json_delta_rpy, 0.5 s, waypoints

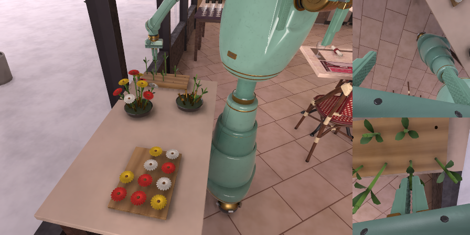R 284 -562 964, 0 0 -100, 84 -54 0, 5. L 312 386 1394, 0 0 -100, 0 -100 0, 110. Base. Camera 817 686 1551, -38 -68 -63, -87 49 0

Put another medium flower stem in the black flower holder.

{"right": {"position": {"x": -1.3, "y": 0.7, "z": 91.2}, "rotation": {"roll": -0.4, "pitch": -0.1, "yaw": 0.1}, "grip": 0.00}, "left": {"position": {"x": -0.2, "y": 0.1, "z": 0.5}, "rotation": {"roll": 0.0, "pitch": -0.2, "yaw": 0.0}}, "base": {"forward": 0.3, "left": -0.2, "turn_left": 0.0}}
